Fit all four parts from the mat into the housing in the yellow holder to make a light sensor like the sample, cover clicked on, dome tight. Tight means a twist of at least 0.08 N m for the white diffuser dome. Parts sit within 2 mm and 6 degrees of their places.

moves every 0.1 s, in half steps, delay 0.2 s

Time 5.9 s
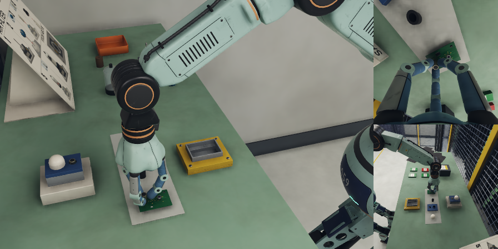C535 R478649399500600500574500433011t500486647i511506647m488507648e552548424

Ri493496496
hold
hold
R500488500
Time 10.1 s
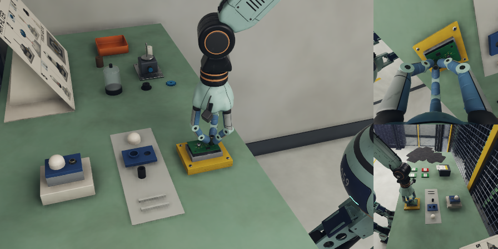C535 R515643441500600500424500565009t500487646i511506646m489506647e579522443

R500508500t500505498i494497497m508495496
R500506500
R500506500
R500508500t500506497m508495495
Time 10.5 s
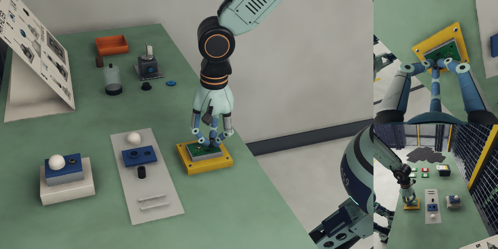C535 R515644441500600500424500565010t500487646i511506646m489506647e578523443

R500508500
R500508500
R500506500
R500504500
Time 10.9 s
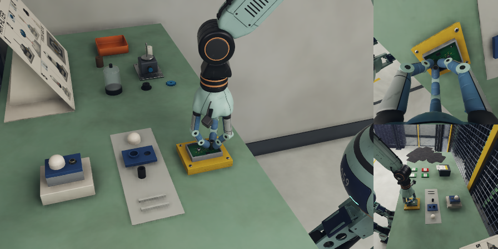C535 R514646441500600500424500565010t500487646i511506646m489506647e577523442

Rt500506497i493496496m509495495
hold
Ri492496496m509494495
Rt500505498i494497497m507496496
Rt500502499i498499499m502498499
Rt500499500i501501500m499501500
R500500500t500497500i503502500m497502500
Rt500497500
hold
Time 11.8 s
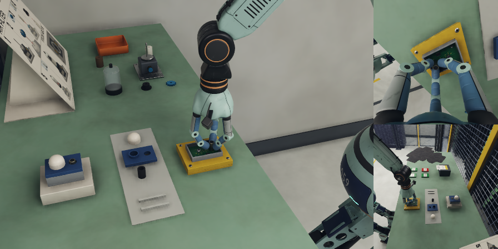C535 R515646441500600500424500565013t500486646i513507646m487507647e577523442

hold
Rt500499500i501501500
hold
Rt500499500
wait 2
R500488500
R500478500
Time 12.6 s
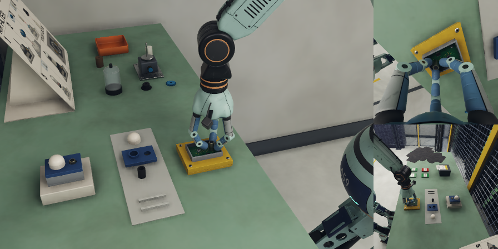C535 R514646441500600500424500565018t500483646i515509646m485508647e577523442

R496474498
R488474495500498500500t500498500i501501500m498501500
R475478488500490500500
R461484481500480500500t500498500i502501500m498502500
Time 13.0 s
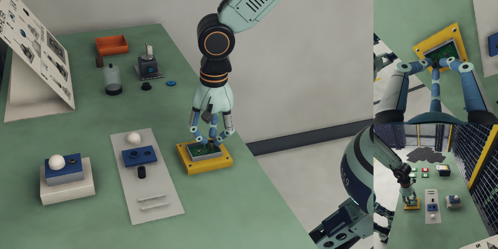C535 R513641440500600500424500564019t500482646i515509646m485508647e579522442

R446490474500462500500
R432494470500442500500t500498500i502501500m498501500
R422498465500428500500m498501500
R418500463500424500500t500497500i502501500m498501500
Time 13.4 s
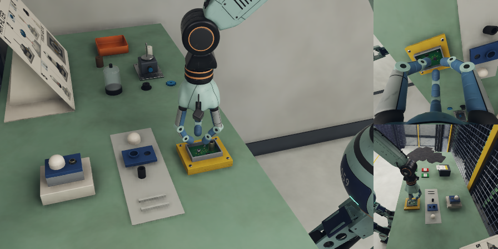C535 R502639435500600500409500541023t500480646i517510646m483510647e573526441

R416500460500422502500i502501500m498501500
R416502460500424502500t500498500i503501500m498501500
R428506465500438502500
R442510472500458502500
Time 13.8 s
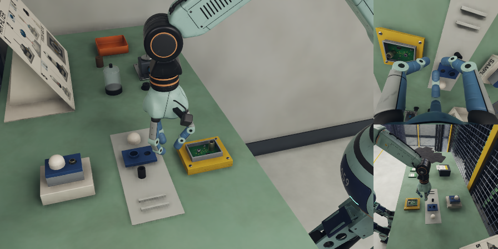C535 R484639427500600500401500485029t500477646i519511646m481511647e561536437

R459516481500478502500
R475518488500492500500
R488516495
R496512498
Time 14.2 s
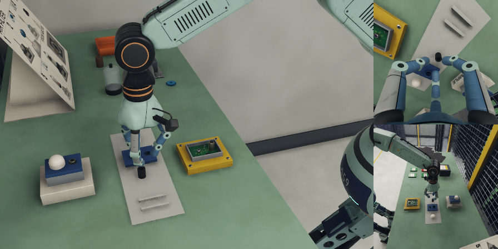C535 R475642422500600500406501465031t500477646i521511646m480512647e553544435

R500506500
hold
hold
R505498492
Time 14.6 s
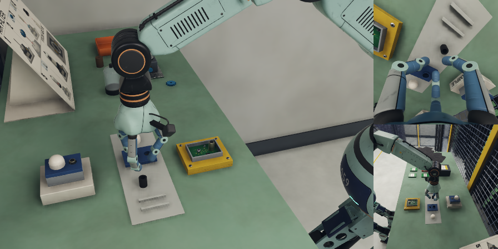C535 R474643422500600500406500465031t500477646i521511646m480512647e552545434

R507496484
R509498479
R511502479
R507504484
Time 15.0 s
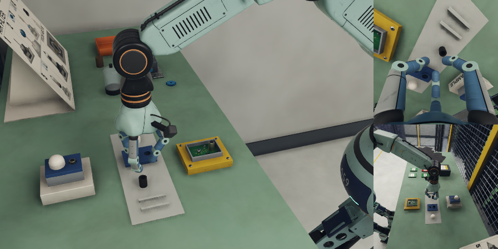C535 R476643419500600500406500465031t500477646i521511646m480512647e553544433

R503502492
hold
hold
hold
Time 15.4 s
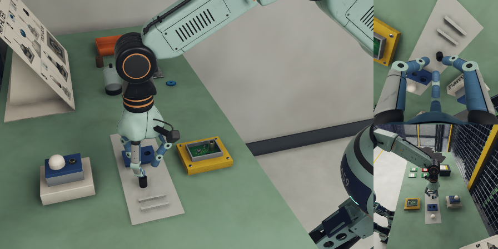C535 R477643417500600500406500465031t500477646i521511646m480512647e554544432

R499498492
R497498484
R499500486
R499502492
R498502496
hold
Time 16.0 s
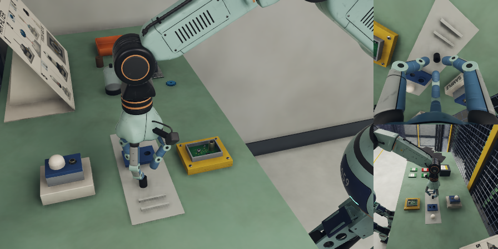C535 R476643414500600500406500465031t500477646i521511646m480512647e553545431

R500500500
hold
hold
R500508500
R500518500i499500500
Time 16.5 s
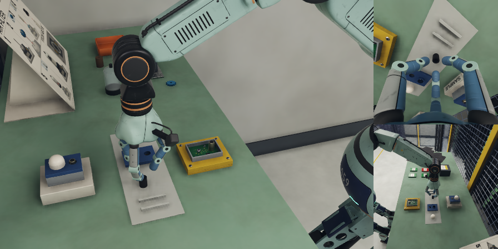C535 R476643414500600500406500465031t500477646i521511646m480512647e553545431

R500526500t500503499i496498498m505497498
R500530500t500503500i497499500m502499500
R500524500t500502499i497498499m504498499
R500516500t500505498i494497497m506496497
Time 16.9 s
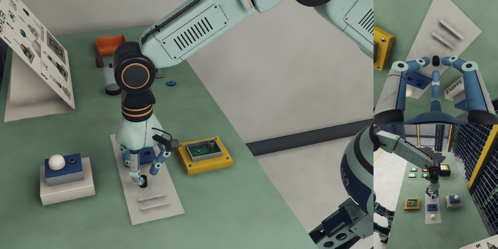C535 R476648414500600500406500465025t500479646i518510645m483510646e552547431

Rt500501500i499500500m501499500
Rt500503500i497498499m503498499
Rt500500502i501500503m500500503
R500500500t500502501i499499502m501499502
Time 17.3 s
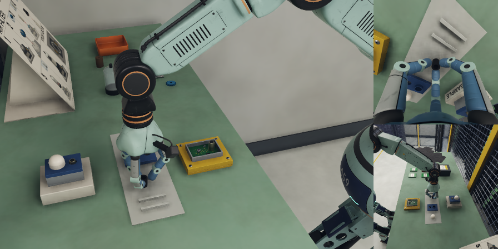C535 R476650414500600500406500465019t500482645i515509645m485508645e551547431

Rt500503501i499499501m502499501
Rt500504500i496498500m505498500
Rt500505500i496498500m505497500
Rt500501499i499500499m502499499
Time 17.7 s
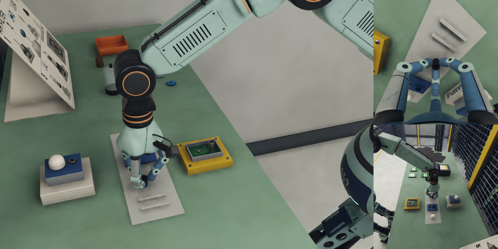C535 R476650414500600500406500465016t500484647i514508647m487507647e551547431

Rt500504498i495497497m506497496
Rt500507496i491494494m510494493
Rt500508496i489494494m511493493
Rm510494494
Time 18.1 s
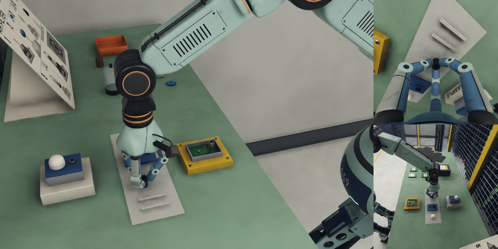C535 R476650414500600500406500465013t500486646i514507646m489507646e551547431

hold
hold
R500490500
R500478500
R502466500
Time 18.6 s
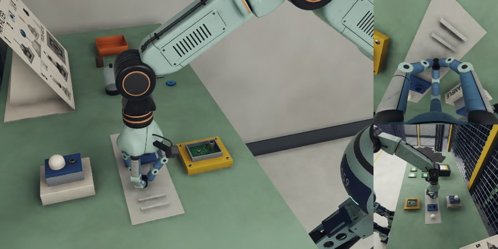C535 R476650414500600500406500465012t500486646i514507646m489506646e551547431

R504462502498496500500
R509464509500490500500
R519470515500484500500
R529478522500474500500
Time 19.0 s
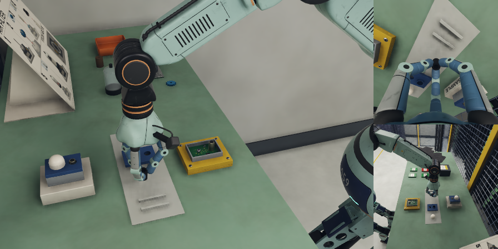C535 R476643414500600500407500463012t500486646i514507646m489506646e554543432

R536484528500462500500
R546490537500450500500
R555494544502440500500
R565498550502430500500
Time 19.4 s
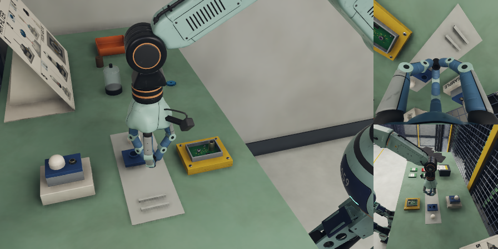C535 R483639420499600499418499443012t500486646i514507646m489506646e561536435

R573500555502424500500
R569502555502430498500
R561504548502442498500
R546510537500464498500
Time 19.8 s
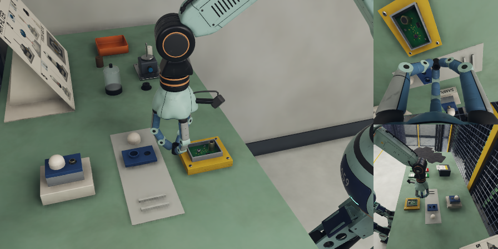C535 R497638431499600500458499409012t500486646i514507646m489506646e571527440

R532516524500484498500
R515516511
R506512502
R500506500
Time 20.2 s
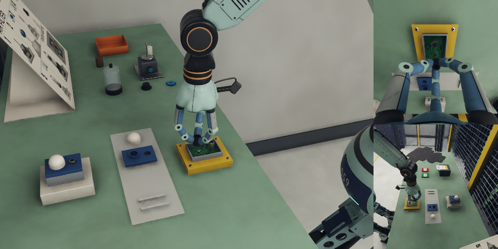C535 R507641438500600499480499402012t500486646i514507646m489506646e575525442

hold
hold
R498504500505500492500i489494494m509495495
R496506502509500485500
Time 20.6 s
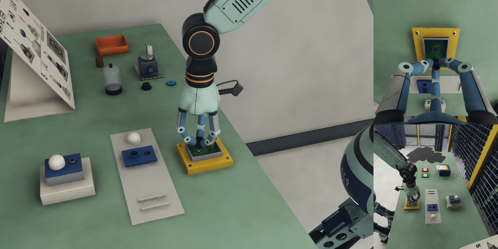C535 R507642438500600500479500402012t500486646i514507646m489506646e575525442

R494504500507500488500
R498502500
hold
hold
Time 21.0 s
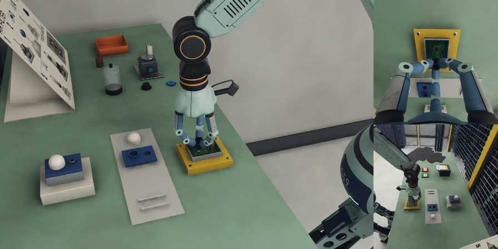C535 R506643438508600504480505402012t500486646i513507646m489506646e571527441

hold
hold
R500502500
R500506500
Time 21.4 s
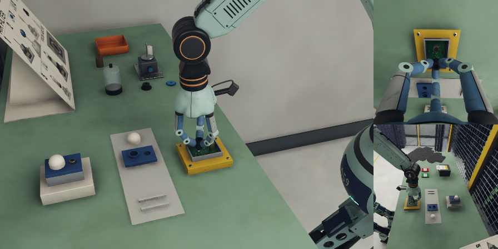C535 R506643438507600504479505402012t500486646i513507646m489506646e571527441

R500508500
R500510500
R500510500
R500508500
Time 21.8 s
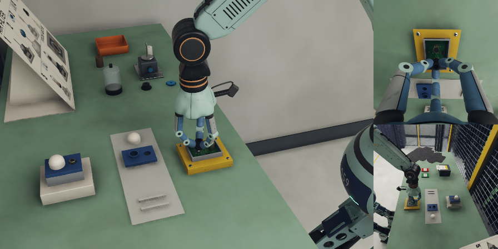C535 R506644438507600504479505402012t500486646i513507646m489506646e570528441

R500506500
R500506500
R500506500
R500504500
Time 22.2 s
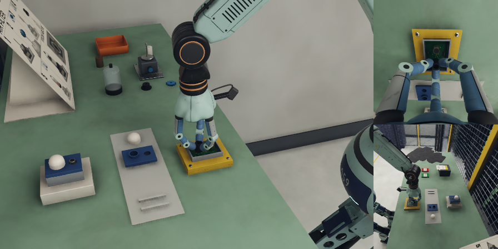C535 R506646438507600504479505402012t500486646i513507646m489506646e569529441

R500502500
hold
hold
Rt500504499i494497498m505498498
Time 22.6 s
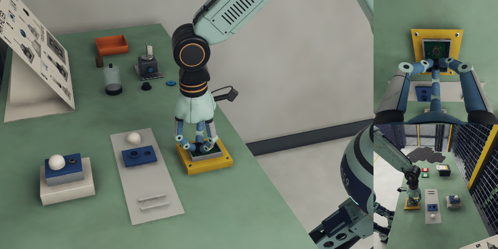C535 R506646438507600504479505402013t500486646i514507646m488507646e569529441

Rt500500501i499500500m501500500
Rt500498500i502501500m498501500
Rt500497500i503502500m497501500
Rt500497499
Ri501501500
Rm498502500
Rt500499500m498502500
hold
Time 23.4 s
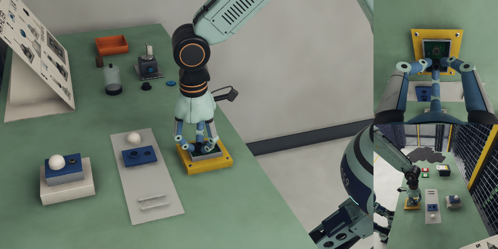C535 R506646438507600504479505402021t500482646i516509646m485509646e569529441

hold
Rm498501500
hold
Rm498501501
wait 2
R500488500m498501501
R498476500
R492472499m499500500
R482474499t500493500i506503500m495503500
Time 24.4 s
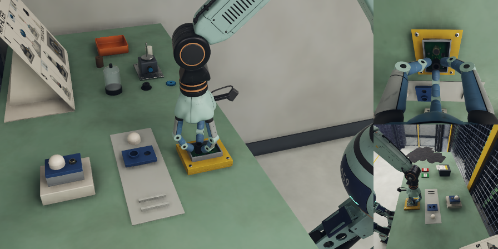C535 R506644438507600504479505402022t500481646i516509646m483510647e570528441

R462478500m495503500
R444486500498500502500
R422494499498500506500t500491501i509505501m492505500
R408496498497500508500t500494501i506504501m495503500
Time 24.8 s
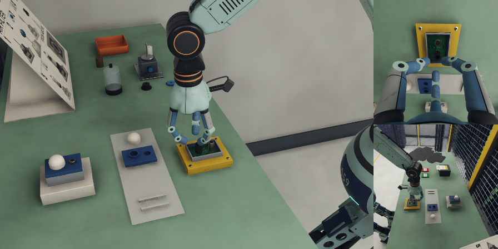C535 R500639438507600504479505402033t500475646i521512646m479512647e567530441

R404500498497500508500t500487500i511507500m489506500
R406504498495500508500t500496500i504503500m496502500
R422510499t500486500i512507500m487507500
R440514498498500506500
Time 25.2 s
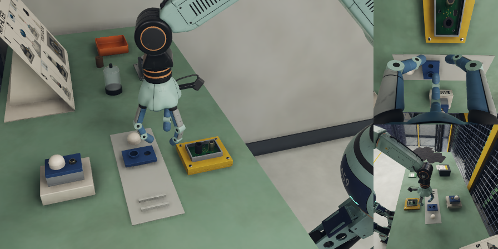C535 R481639438503600501479502402053t500465647i530517647m471517647e556540441

R464522500
R484528499
R496524500
R498516500
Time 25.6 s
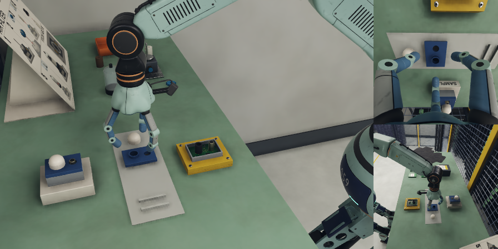C535 R470643437500600500479500402075t500454647i539522647m461523647e550548441

hold
hold
hold
R502510500
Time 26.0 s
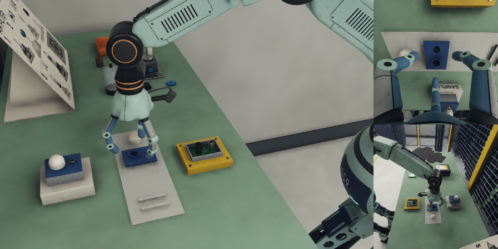C535 R469646437500600500479500402076t500454647i540523647m460523647e549548441

R504518500t500501500i499499500m501500500
R504526500t500505499i494496499m506497499
R502530500t500501500i499499500m501500500
R500526500
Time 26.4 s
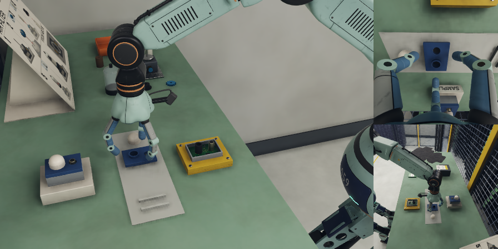C535 R470648437500600500479500402076t500454647i539523647m460523647e549549441

R500516500t500499500m499501500
Ri501501500
hold
Rt500505500i495498500m504497500
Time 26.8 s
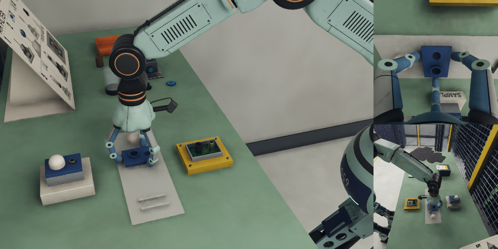C535 R470653437500600500479500402073t500455647i538522647m462522647e548550441

hold
Rt500505500m504497500
Rt500505500i495497500m504498500
Rt500502499i496498499
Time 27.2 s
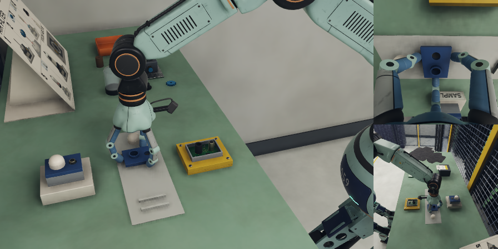C535 R470653437500600500479500402065t500460647i535521647m465520647e548550441

Rt500508498i488493497m511494497
Rt500515496i480488493m519489494
Rt500517495i478487492m521487492
Rm520489493
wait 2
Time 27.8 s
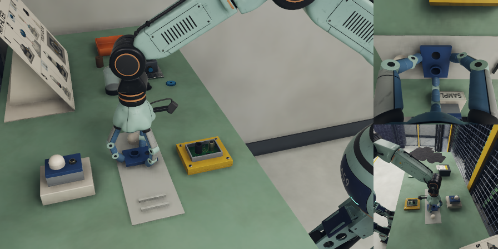C535 R470653437500600500479500402060t500462646i533519646m467518646e548550441

R500490500t500516496m519489494
R500478500
R500462500
R502452500
